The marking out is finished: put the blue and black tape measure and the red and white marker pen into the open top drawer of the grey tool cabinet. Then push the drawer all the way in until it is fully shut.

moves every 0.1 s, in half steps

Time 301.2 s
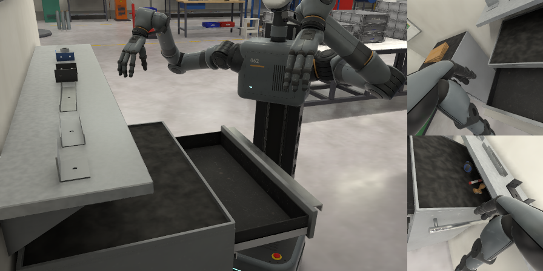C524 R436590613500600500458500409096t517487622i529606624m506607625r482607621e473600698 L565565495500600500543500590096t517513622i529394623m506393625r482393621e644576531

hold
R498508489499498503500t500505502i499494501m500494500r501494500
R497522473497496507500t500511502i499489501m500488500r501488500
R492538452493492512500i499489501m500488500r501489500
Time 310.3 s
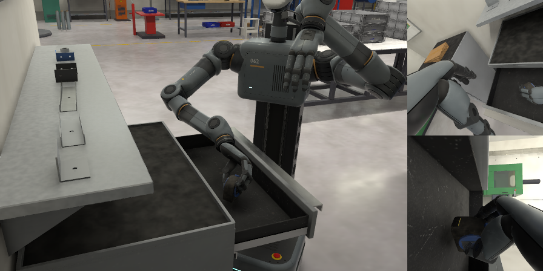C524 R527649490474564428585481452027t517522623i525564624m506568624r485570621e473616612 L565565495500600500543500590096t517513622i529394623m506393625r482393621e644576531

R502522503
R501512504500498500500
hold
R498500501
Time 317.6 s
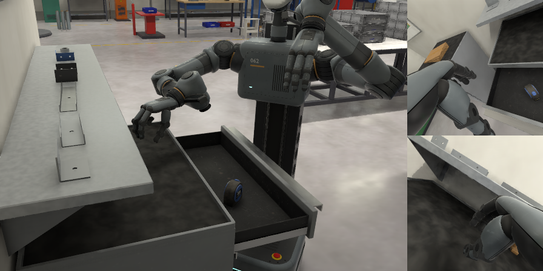C524 R462613504472589465423457453038t517520623i526574624m506574625r487540567e464602616 L565565495500600500543500590096t517513622i529394623m506393625r482393621e644576531

R453530509484534498500e508514497
R451528509484532498500
R447524511484532498500
R444520513482532498500
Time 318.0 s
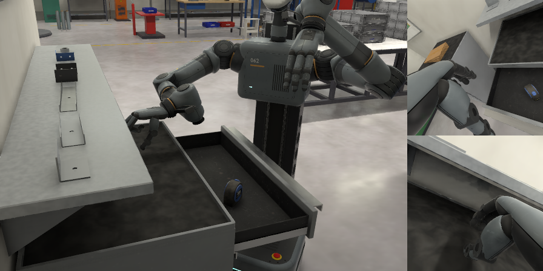C524 R451619506463585463414454480038t517520623i526574624m506574625r487540567e465606615 L565565495500600500543500590096t517513622i529394623m506393625r482393621e644576531

R440516514479532497500
R432512514479530497500
R426506516479528497500e498502504
R422500516476528497500e497498502
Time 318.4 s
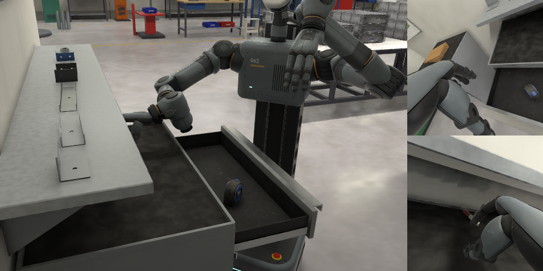C524 R434622509455579459411456511038t517520623i526574624m506574625r487540567e466608616 L565565495500600500543500590096t517513622i529394623m506393625r482393621e644576531

R418494514476526497500e499496498
R418494511478524496500
R423496508481520496500
R440500504486516497500
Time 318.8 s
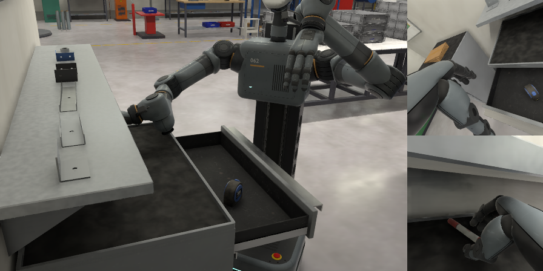C524 R416621512450574454414462534038t517520623i526574624m506574625r487540567e466608615 L565565495500600500543500590096t517513622i529394623m506393625r482393621e644576531

R462502501491510497500
R482502502
R494500502498502501500
hold
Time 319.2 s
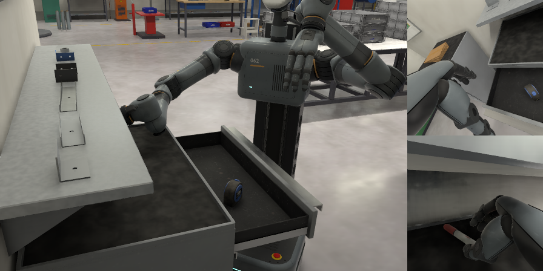C524 R411621512448572454415465540038t517520623i526574624m506574625r487540567e467607613 L565565495500600500543500590096t517513622i529394623m506393625r482393621e644576531

R502500499500500500500
hold
R503504498500498500500
R508510497500496500500
